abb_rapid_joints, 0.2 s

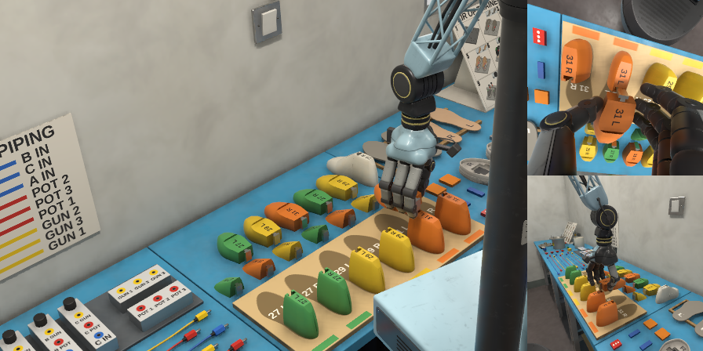R joints 34 36 23 122 -24 29 -110, 579 -135 124, -2 4 -100, -43 90 5, 50, tips 0 -32 176, 30 50 178, 0 42 180, -30 42 180. Torso joints 530. Camera -557 700 1067, 78 -33 -53, -44 -89 -9
MoveAbsJ [34.4,35.9,22.6,121.5,-23.5,28.7,-109.9], vmax, fine, tool0;
g_MoveTo 50.1;
Set_thumb [0.0,-31.5,176.0];
Set_index [30.3,50.3,178.1];
Set_middle [0.0,41.9,179.9];
Set_ring [-30.3,42.0,179.7];
Set_torso [529.8];

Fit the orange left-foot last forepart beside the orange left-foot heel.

MoveAbsJ [35.9,36.3,23.7,121.1,-22.8,28.8,-111.2], vmax, fine, tool0;
g_MoveTo 35.6;
Set_thumb [0.0,-10.7,169.1];
Set_index [30.3,50.4,178.0];
Set_middle [0.0,28.4,178.0];
Set_ring [-30.3,26.5,176.8];
